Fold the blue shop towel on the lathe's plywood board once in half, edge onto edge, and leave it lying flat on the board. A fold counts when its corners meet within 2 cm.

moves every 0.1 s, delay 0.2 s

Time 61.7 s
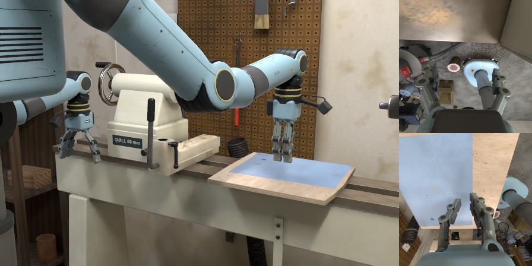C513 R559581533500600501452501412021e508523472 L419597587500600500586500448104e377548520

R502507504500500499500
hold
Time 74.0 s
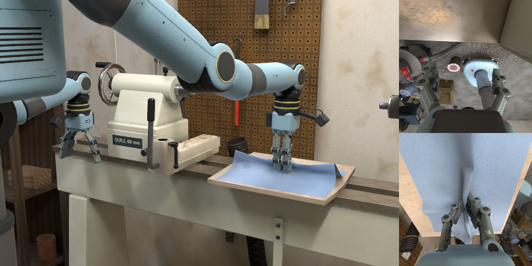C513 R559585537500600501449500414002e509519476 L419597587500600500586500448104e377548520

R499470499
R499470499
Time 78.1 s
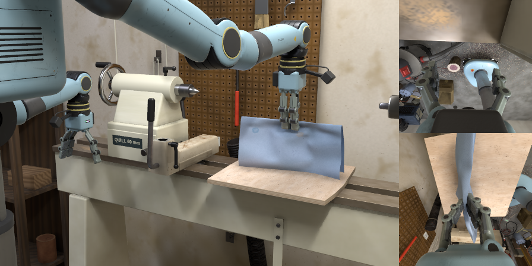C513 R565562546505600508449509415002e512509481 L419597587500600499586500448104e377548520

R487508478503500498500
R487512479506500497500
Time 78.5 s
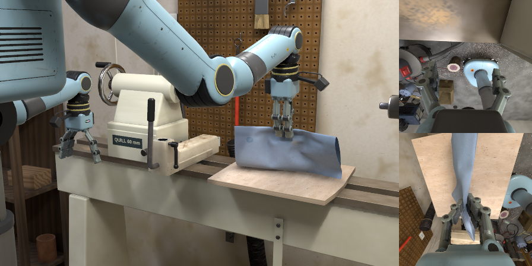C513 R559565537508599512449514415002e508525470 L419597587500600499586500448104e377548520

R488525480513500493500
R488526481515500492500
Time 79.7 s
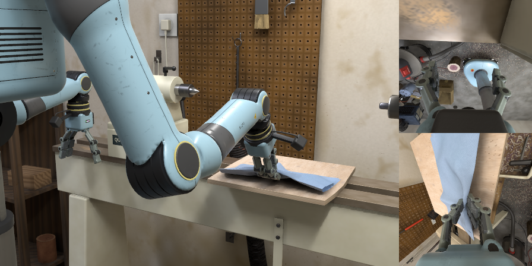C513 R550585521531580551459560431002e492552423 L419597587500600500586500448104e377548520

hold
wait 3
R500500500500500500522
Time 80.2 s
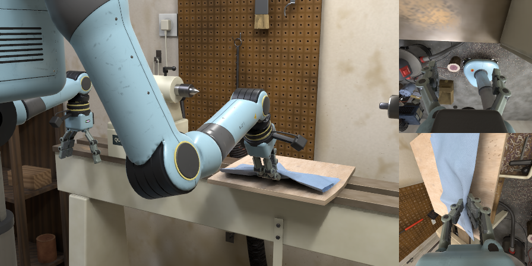C513 R550585521531580551459560431002e492552423 L419597587500600500586500448104e377548520

hold
R500500499500500501523
R499499497495500504500
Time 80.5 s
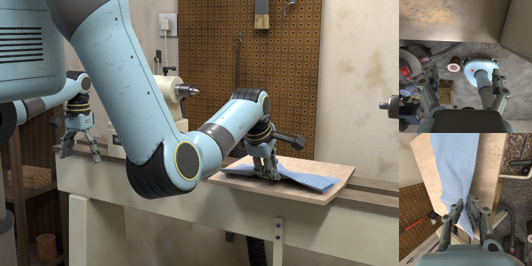C513 R550585521531580551459560431004e492552423 L419597587500600500586500448104e377548520

R497498495489500507500
R494497492486500508500
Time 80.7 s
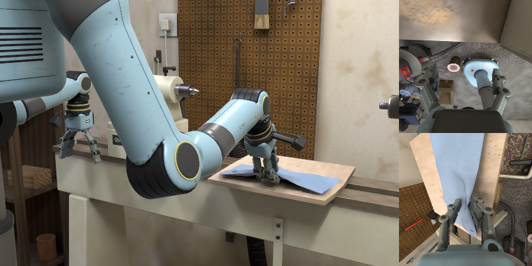C513 R550585521531580551458560431025e492552423 L419597587500600500586500448104e377548520

R493497488486499508500
R491494485486499508500
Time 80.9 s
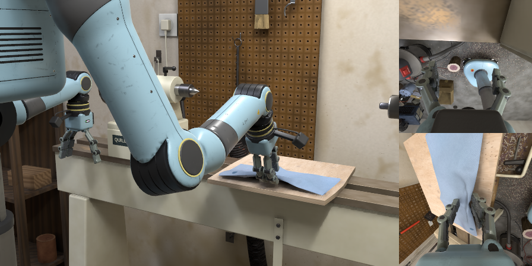C513 R549585520526585545456552427027e494551426 L419597587500600500586500448104e377548520

R491489484486500508509
R491482485486500508500
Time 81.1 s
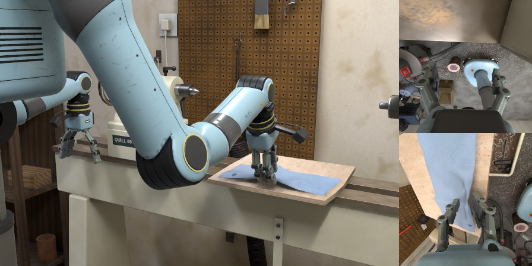C513 R548584517521591536453542422027e495550429 L419597587500600500586500448104e377548520

R492476487487500508517
R495472490490500506500
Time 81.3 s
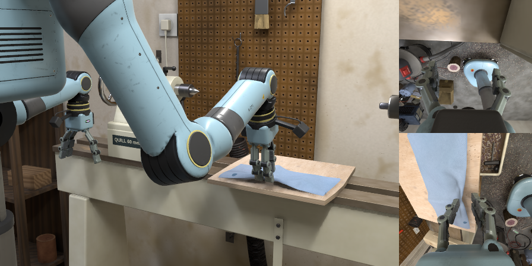C513 R546582514516595527451531419029e497549432 L419597587500600500586500448104e377548520

R497470494494500503510
R498475497497500502500
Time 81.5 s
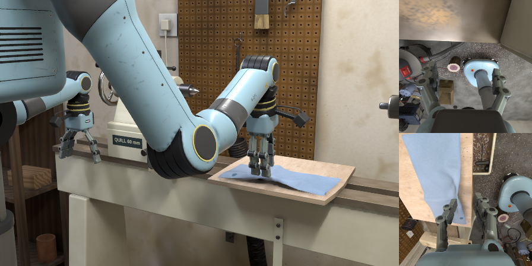C513 R544577511510598518450520416042e499547436 L419597587500600500586500448104e377548520

R499483498
R500491499
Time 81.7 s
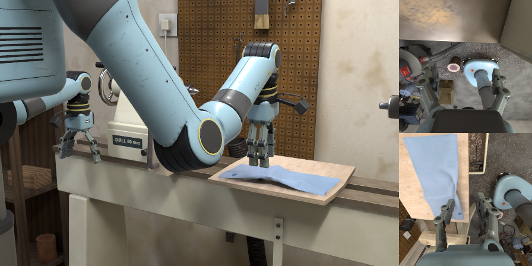C513 R543571510508599513449516415052e502546438 L419597587500600500586500448104e377548520

hold
hold
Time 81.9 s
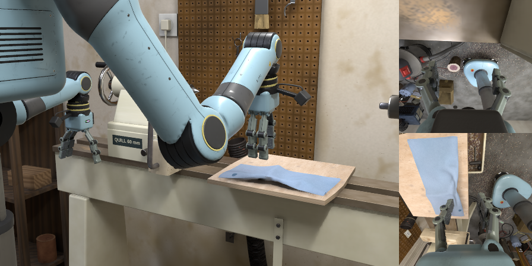C513 R543567509507599512449514415052e503545439 L419597587500600500586500448104e377548520

hold
R502501507499499500500
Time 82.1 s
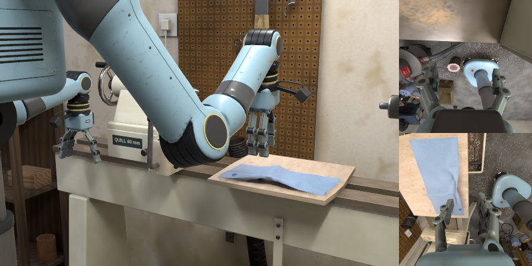C513 R543566509507599512449514415052e503544439 L419597587500600500586500448104e377548520

R506503515498498500500
R510507523496497502500
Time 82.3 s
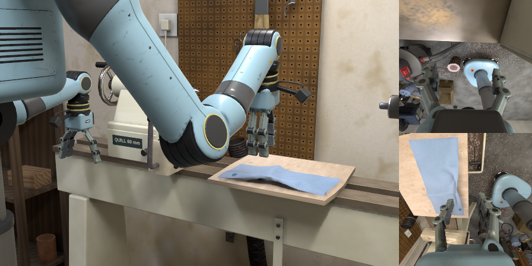C513 R543567509507599512449514415052e503544439 L419597587500600500586500448104e377548520

R513512529494496503500
R514516532494494503500
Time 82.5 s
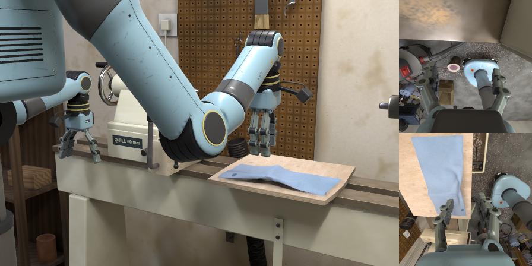C513 R545568513506599510451512414052e503544444 L419597587500600500586500448104e377548520

R513520531495493502500
R509522525496494501500
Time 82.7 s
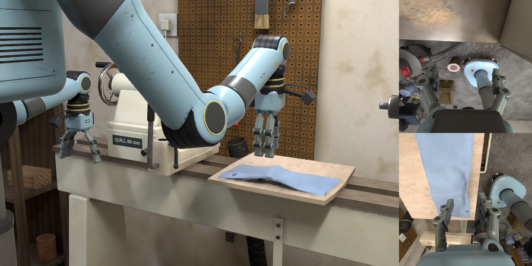C513 R548571520502600505453506412052e503540452 L419597587500600500586500448104e377548520

R506523518498495500500
R503521509
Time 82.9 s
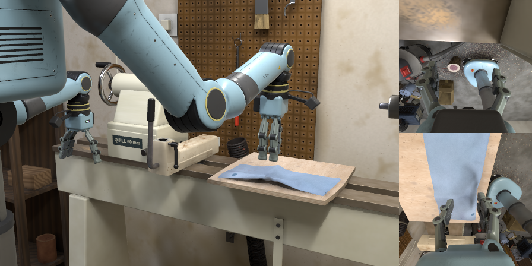C513 R551577528499600500459500409052e504533464 L419597587500600500586500448104e377548520

R501519502
R499515497
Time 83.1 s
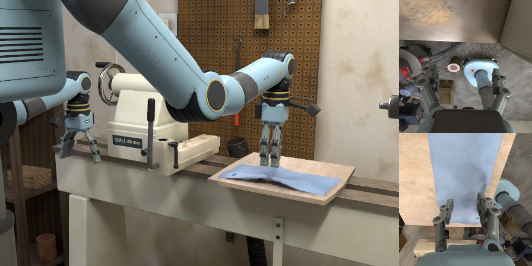C513 R551581530499600499461499408052e504532466 L419597587500600500586500448104e377548520

R498512495
R498509495
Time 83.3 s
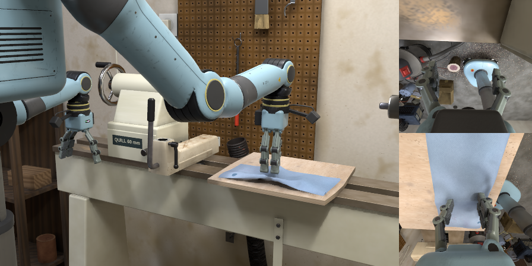C513 R551585530499600500461499408052e503532467 L419597587500600500586500448104e377548520

R499507495
R499504497
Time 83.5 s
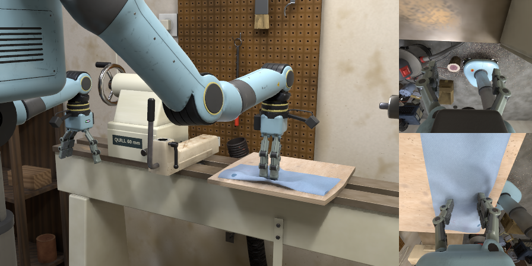C513 R551587529500600500461500408052e503533466 L419597587500600500586500448104e377548520

R499503498
hold
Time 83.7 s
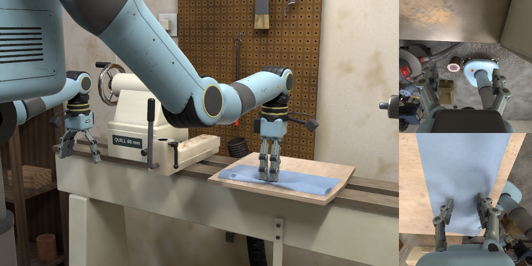C513 R551589528500600500461500408052e502534464 L419597587500600500586500448104e377548520

hold
hold
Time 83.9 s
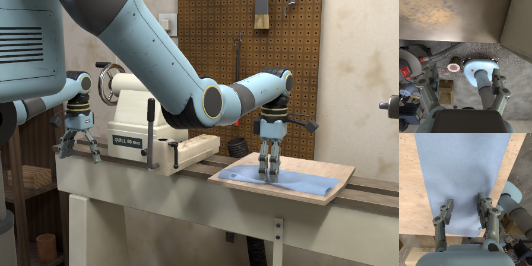C513 R551589528500600500461500408052e502534464 L419597587500600500586500448104e377548520

R500500500
R500501500
R500501501
hold
R501501502
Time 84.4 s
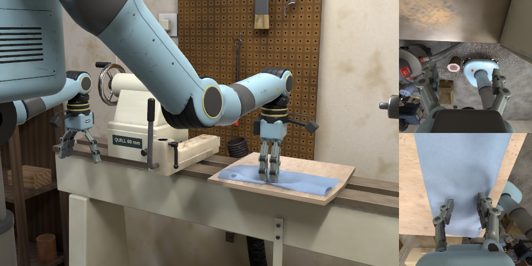C513 R551589528500600500461500408052e502534464 L419597587500600500586500448104e377548520

hold
hold
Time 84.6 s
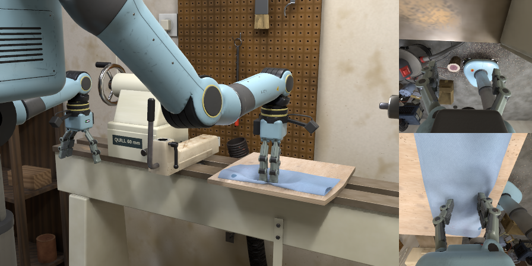C513 R551589528500600500461500408052e502534465 L419597587500600500586500448104e377548520

hold
hold
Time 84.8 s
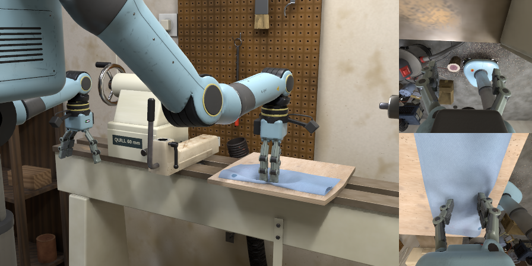C513 R551589529500600500461500408052e502534465 L419597587500600500586500448104e377548520

R500498500
R500494500
R500487500
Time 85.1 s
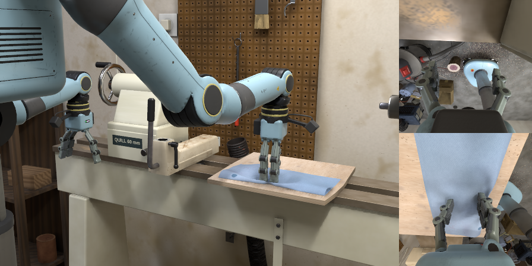C513 R551589529500600500461500408052e502534465 L419597587500600500586500448104e377548520

R500480499
R499473496500502500500
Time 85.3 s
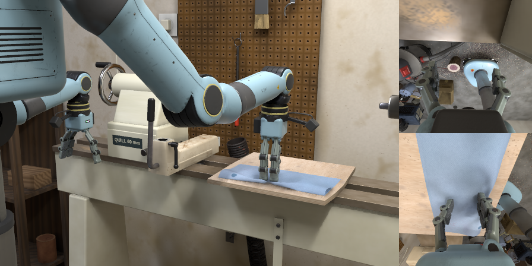C513 R551588529500600500461500408052e502534465 L419597587500600500586500448104e377548520

R498468493502504499500
R495467486504506498500
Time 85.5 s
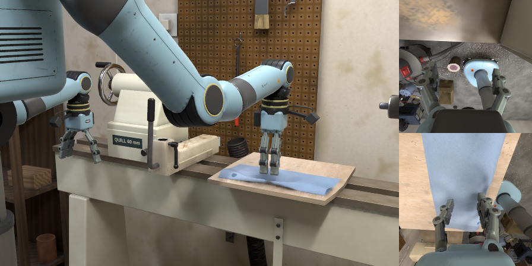C513 R551581528500600500460500408052e503534464 L419597587500600500586500448104e377548520

R492469479505506498500
R490475476505505498500
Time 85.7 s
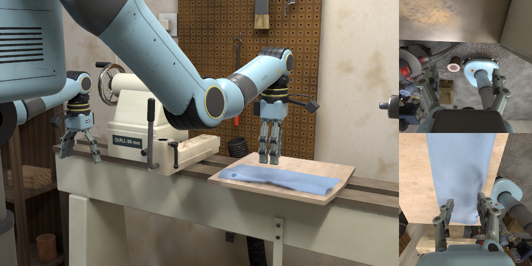C513 R550575527502600503457503410052e503535463 L419597587500600499586500448104e377548520

R490481477505505498500
R492489482504504498500
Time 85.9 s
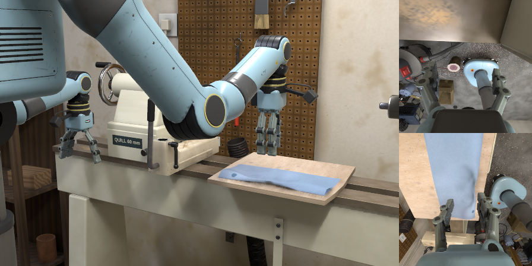C513 R549569522504600507453508412052e503538457 L419597587500600499586500448104e377548520

R495494488502503499500
R497498495
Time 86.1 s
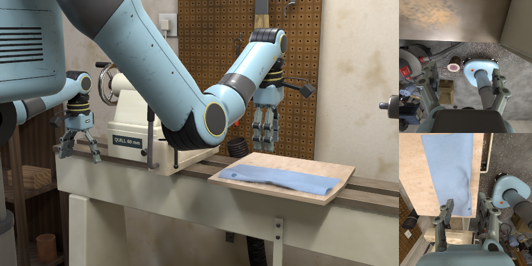C513 R546565516507599511450513414052e503542448 L419597587500600499586500448104e377548520

hold
hold
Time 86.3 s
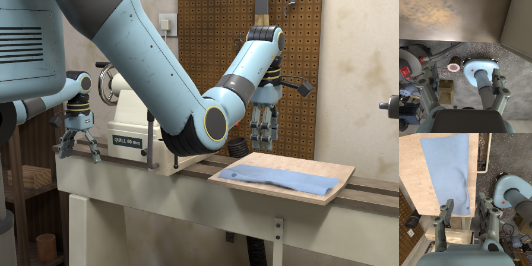C513 R546564515508599512449514415052e503542447 L419597587500600500586500448104e377548520

hold
hold
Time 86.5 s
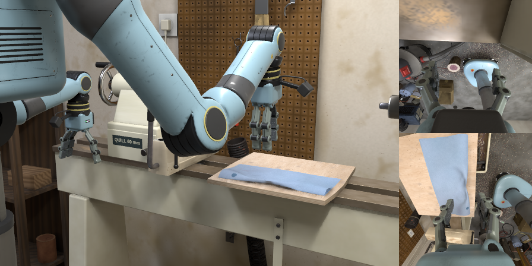C513 R546564515507599511449514415052e503542447 L419597587500600500586500448104e377548520

hold
hold
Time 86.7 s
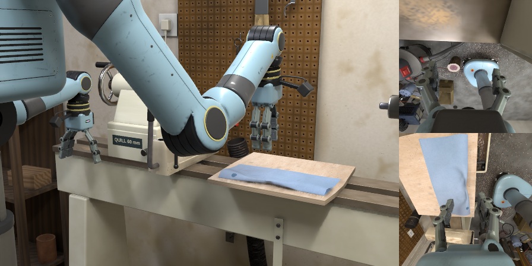C513 R546564515507599511449513415052e504542447 L419597587500600500586500448104e377548520

hold
hold
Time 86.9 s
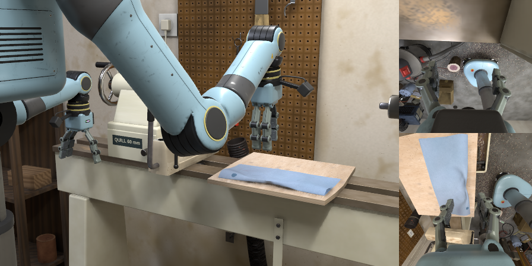C513 R546564515507599511449513415052e504542447 L419597587500600500586500448104e377548520

hold
hold
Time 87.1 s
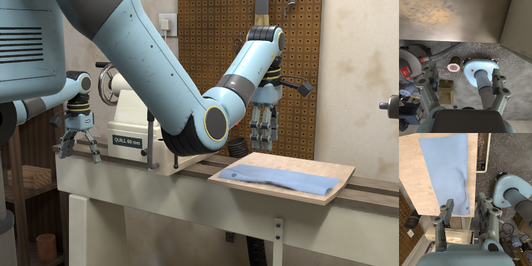C513 R546564515507599511449513415052e504542447 L419597587500600500586500448104e377548520

hold
hold
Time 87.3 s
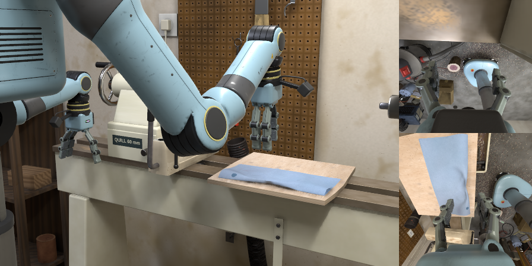C513 R546564515507599511449513415052e504542447 L419597587500600500586500448104e377548520

done
